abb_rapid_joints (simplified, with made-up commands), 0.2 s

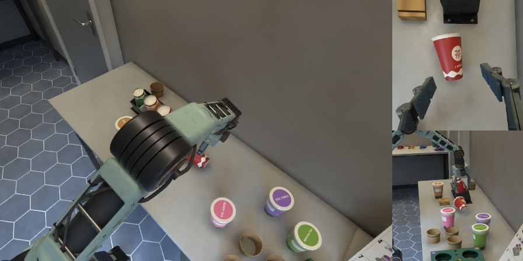R joints 16 40 24 90 3 43 -105, 617 82 190, 15 29 -95, 95 21 21, 85. Torso joints 407. Base. Camera 178 -221 915, 49 40 -78, 69 -72 6
MoveAbsJ [16.3,40.3,23.6,89.9,2.6,43.2,-104.8], v10, fine, tool0;
g_MoveTo 85.0;
Set_torso [406.6];
Set_base [0.0,0.0,0.0];

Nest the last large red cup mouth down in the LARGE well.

MoveAbsJ [21.3,49.5,26.3,80.7,6.0,51.8,-109.8], v200, fine, tool0;
g_MoveTo 88.3;
Set_base [-0.1,0.1,0.0];
